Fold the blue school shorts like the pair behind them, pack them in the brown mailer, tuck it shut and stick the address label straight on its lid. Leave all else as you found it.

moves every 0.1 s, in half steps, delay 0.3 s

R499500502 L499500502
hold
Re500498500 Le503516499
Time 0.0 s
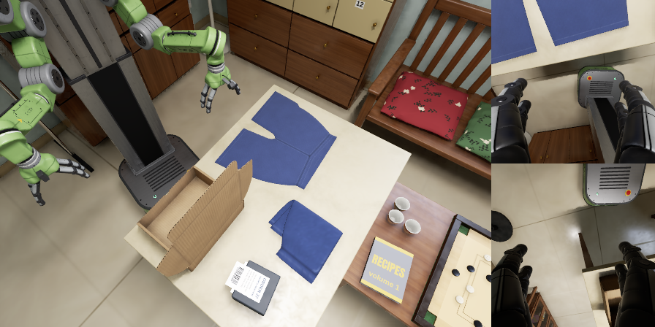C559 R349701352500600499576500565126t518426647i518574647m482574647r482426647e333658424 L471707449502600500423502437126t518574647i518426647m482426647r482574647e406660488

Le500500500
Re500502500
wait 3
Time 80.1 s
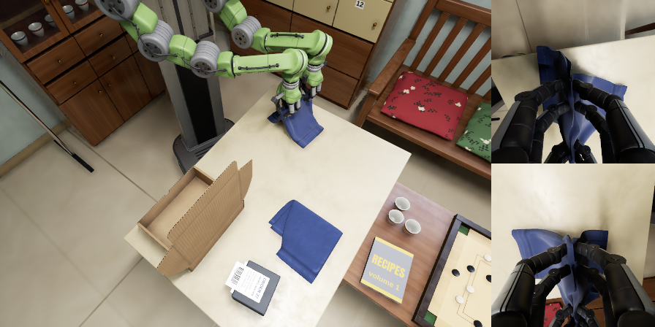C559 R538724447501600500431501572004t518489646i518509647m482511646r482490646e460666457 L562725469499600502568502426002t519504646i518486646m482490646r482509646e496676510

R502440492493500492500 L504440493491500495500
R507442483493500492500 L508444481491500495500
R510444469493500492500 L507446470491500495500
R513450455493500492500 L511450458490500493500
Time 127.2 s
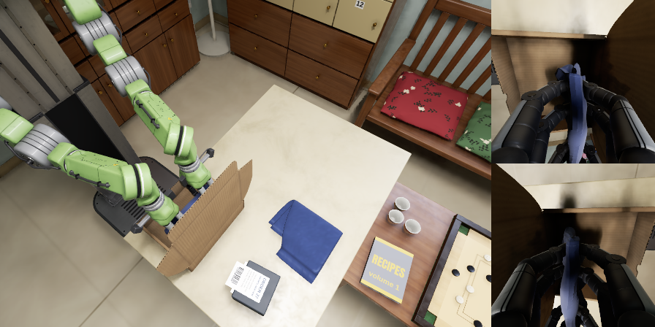C559 R444708320515599493421517558002t518490646i518508646m482504646r482483645e363652356 L463708346511599489578485440001t519510646i518493646m482500644r482519646e408647415

R489534508503500504500 L488536510503500504500
R489526508 L489524508
R490516506502500501500 L492516507502498501500
R493506505
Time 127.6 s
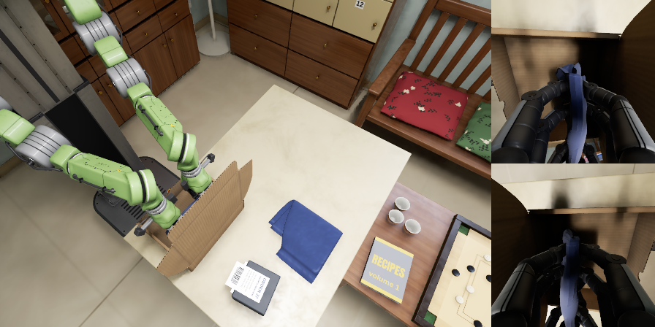C559 R442716322513599495421513559002t518490646i518509646m482504646r482483645e362654356 L462716347508599491578488439001t519510646i518493646m482500644r482519646e408649416

L496500503
R497500501500498500500
hold
hold
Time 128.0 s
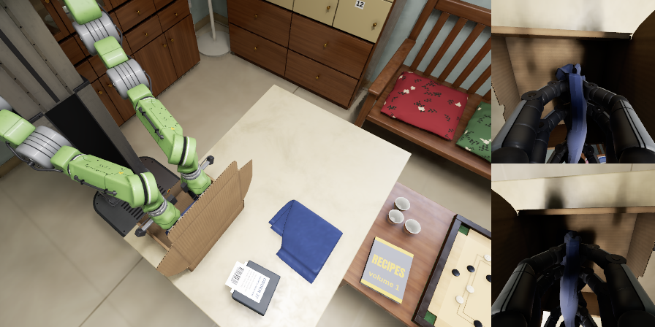C559 R441719323512599496420512559002t518490646i518509646m482504646r482483645e362655357 L461720348507599492579489439001t519510646i518493646m482500644r482519646e408650416

hold
hold
hold
R498496504 L498496504
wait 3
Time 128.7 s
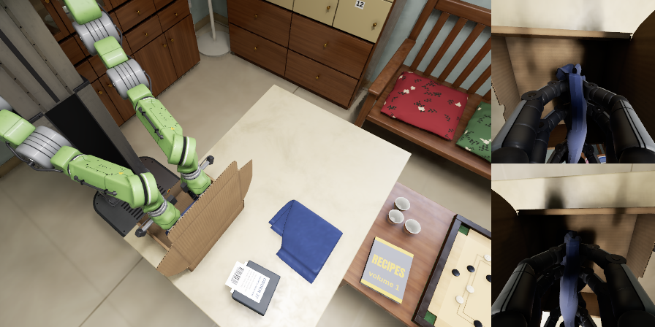C559 R441719323512599496420512559002t518490646i518509646m482504646r482483645e362655356 L461720348507599492579489439001t519510646i518493646m482500644r482519646e407650416

hold
R498492499499500497500 L500492500498500499500
R499486497 L501486498
R503478495497500496500 L504478497497500496500
R504472493497500494500 L504474497496500495500
R505470491495498493500 L505474496494500494500
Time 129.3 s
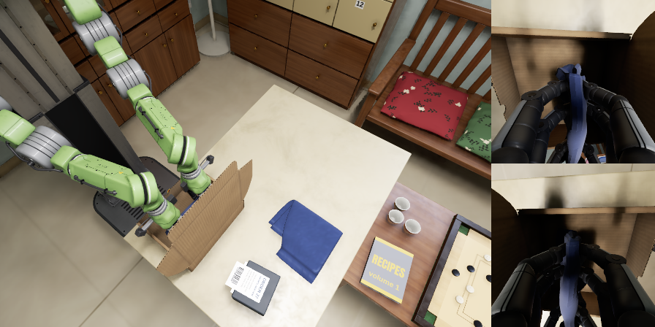C559 R441719323513599496420513559002t518490646i518509646m482504646r482483645e361656357 L461719348508599492579489439001t519510646i518493646m482500644r482519646e407650416

R505470491495498493500 L506472494494498494500
R506472492496500495500 L506474494496498495500
R507472490495500493500 L507472495497500494500
R510470489493500492500 L510470494495500493500
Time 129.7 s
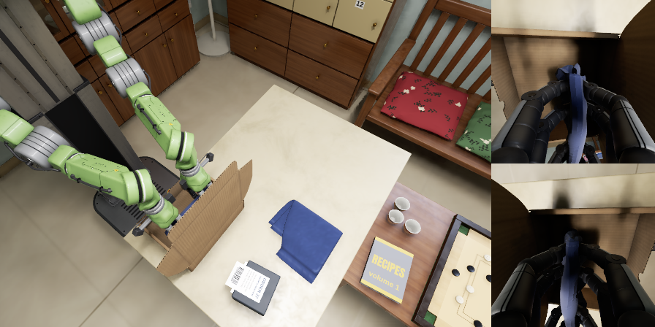C559 R442714321516598493421517558002t518490646i518508646m482504646r482483645e361655357 L462714347510599488578485439001t519510646i518493646m482500644r482519646e407650417

R509470491493500492500 L510468494493500492500
R511470492493500492500 L511470492493500492500
R511474492494500490500 L514472491493500492500
R515486490494500490500 L516486491494498490500
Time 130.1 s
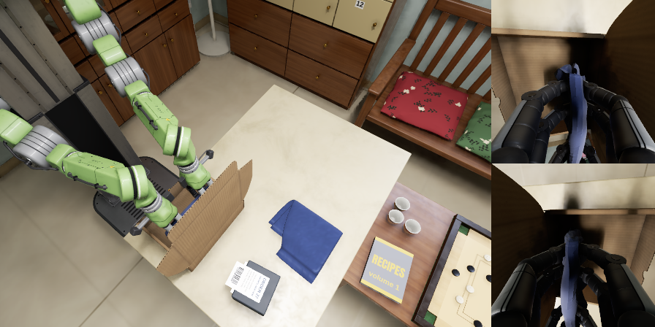C559 R444708319521597490422523557002t518490646i518508646m482504646r482483645e360655357 L464709345515598485577479440001t519510646i518493646m482500644r482519646e406649417

R515500488493500492500 L517498489494498490500
R512514490 L511514492494500494500
R505522496497500496500 L505522496
R498526499 L499528502
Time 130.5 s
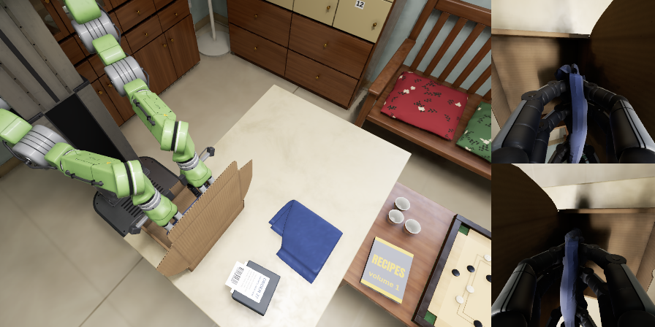C559 R447703317527595485423531557002t518490646i518508646m482503646r482483645e360655357 L467704343521596481576472442001t519510646i518493646m482500644r482519646e406649418

R495528502 L497528505
R493528505502500501500 L494530506502500501500
R493528505503498504500 L494528503
R490528506504498505500 L493526505503500504500
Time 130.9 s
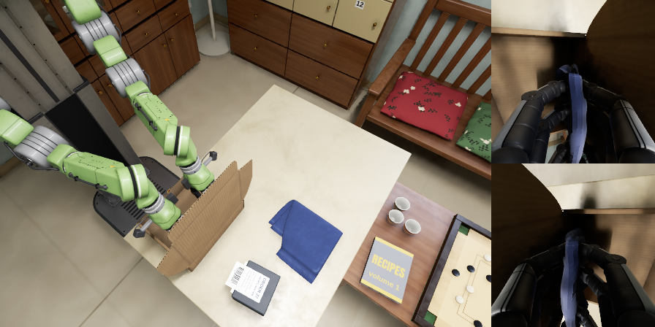C559 R449708315529594483424534556002t518490647i518508646m482503646r482483645e360656357 L469708342523595479575469442001t519510646i518493646m482500644r482519646e406651418

R487528507504500505500 L489528508503498506500
R486524509504500505500 L488524510503498506500
R485522510503500506500 L485524510503500506500
R483520511505500507500 L485522512505500507500
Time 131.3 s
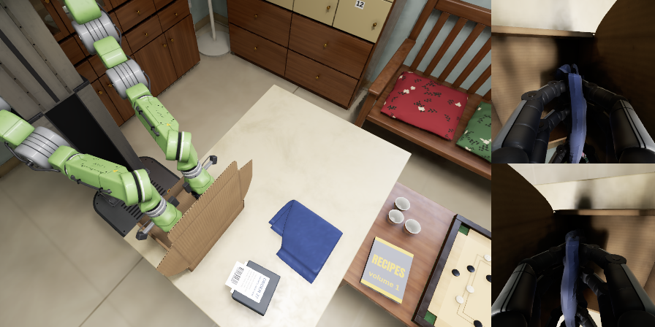C559 R448714316527595485423531556002t518490646i518508646m482503646r482483645e360657357 L468715342522596480576471441001t519510646i518493646m482500644r482519646e406652418

R483520511505500507500 L484518514505500507500
R483520511506500506500 L484518514505500507500
R482520513504500505500 L481520515505500507500
R481518515505500507500 L481516515505500507500
